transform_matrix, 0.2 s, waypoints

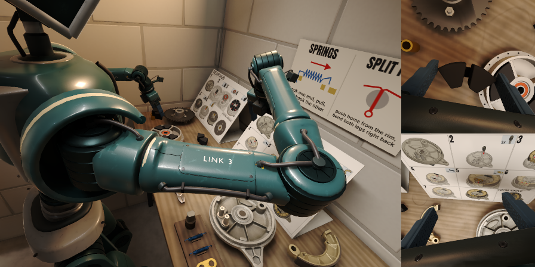R 536 -229 1154, 42 0 -91, 0 -100 0, 102. L 441 332 986, 36 -2 -93, -6 -100 0, 90. Base. Camera 11 -512 1454, 55 64 -54, 78 -62 7
right matrix: 0.908 0.003 0.420 0.536 0.004 -1.000 -0.003 -0.229 0.420 0.005 -0.908 1.154; gripper: 0.102
left matrix: 0.930 -0.064 0.362 0.441 -0.060 -0.998 -0.022 0.332 0.362 -0.001 -0.932 0.986; gripper: 0.090
base: 0.000 0.000 0.000

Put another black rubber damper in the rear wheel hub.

right matrix: 0.907 0.012 0.420 0.536 0.009 -1.000 0.008 -0.229 0.420 -0.003 -0.907 1.155
left matrix: 0.911 -0.217 0.352 0.455 -0.204 -0.976 -0.076 0.229 0.360 -0.002 -0.933 0.989; gripper: 0.078
base: 0.000 0.000 -0.001
